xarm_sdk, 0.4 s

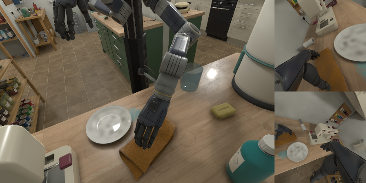R 518 62 366, 0 0 -100, 100 0 0, 96, tips 15 -12 123, 21 106 124, 4 106 125, -13 107 122, -28 104 102. L 657 330 69, 1 -1 -100, -94 35 -2, 96, tips 15 12 123, 22 -105 124, 4 -106 125, -12 -107 122, -28 -104 103. Camera 917 421 487, -70 -31 -65, -33 94 -10
right.set_servo_cartesian([517.7, 62.2, 365.6, -179.9, 0.1, 90.0])
right.set_gripper_position(850)
right.move_thumb(14.9, -12.0, 123.1)
right.move_index(21.1, 105.6, 124.2)
right.move_middle(3.9, 106.3, 125.3)
right.move_ring(-12.6, 106.7, 121.6)
right.move_little(-28.2, 104.4, 102.2)
left.set_servo_cartesian([656.9, 329.5, 68.9, -179.0, -0.3, -110.6])
left.set_gripper_position(850)
left.move_thumb(15.1, 11.8, 122.8)
left.move_index(21.6, -105.4, 123.7)
left.move_middle(4.1, -106.4, 125.2)
left.move_ring(-12.2, -106.6, 121.9)
left.move_little(-28.1, -103.8, 102.5)

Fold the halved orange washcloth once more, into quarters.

right.set_servo_cartesian([517.9, 62.1, 365.5, -179.9, 0.1, 90.0])
left.set_servo_cartesian([652.6, 308.7, 47.9, -178.9, -0.2, -115.2])
left.move_index(21.6, -106.3, 123.7)
left.move_middle(4.2, -105.9, 125.1)
left.move_ring(-12.2, -106.8, 121.8)
left.move_little(-28.1, -104.7, 102.4)
